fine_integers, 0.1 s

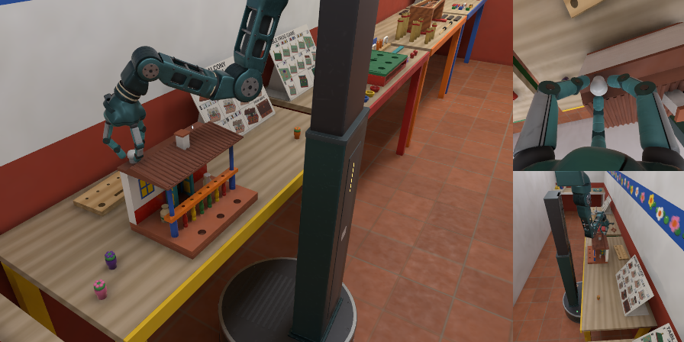R 329 332 239, 0 -1 -100, -80 -60 1, 33, tips 0 -25 152, 22 12 153, -22 13 153. Base. Camera -396 1035 774, 39 -76 -53, -89 -46 0
32863,33236,23871,28053,-13952,56,3297,0,-2451,15246,2151,1242,15286,-2166,1251,15281,0,0,0

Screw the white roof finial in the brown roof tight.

32863,33241,23874,28027,-14020,28,2599,0,-1951,15246,1651,942,15286,-1666,951,15281,-7,0,3
